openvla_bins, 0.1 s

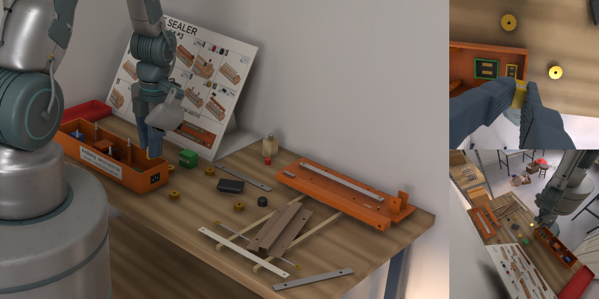R -157 3 1668, -4 88 47, 61 39 -69, 12. Base. Camera 895, 4 -88 -47

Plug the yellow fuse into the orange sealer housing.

126 130 132 128 119 123 0 128 128 128
